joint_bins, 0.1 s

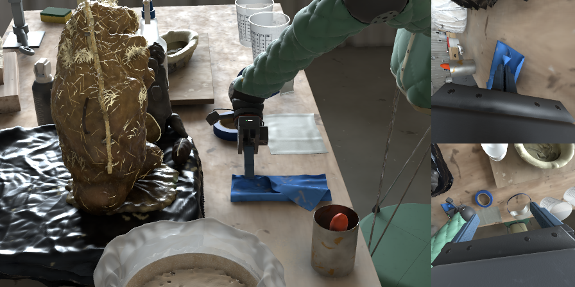R joints 114 20 -87 95 113 -98 77, 702 81 352, 0 0 -100, 0 -100 0, 110. L joints -52 138 25 123 72 -96 69, 635 465 26, 4 82 -57, -2 -57 -82, 2. Torso joints 518. Camera 760 1794 911, -3 -86 -52, -100 5 -1

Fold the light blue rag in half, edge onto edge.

128 128 128 128 128 128 128 255 128 129 128 128 128 128 128 0 128
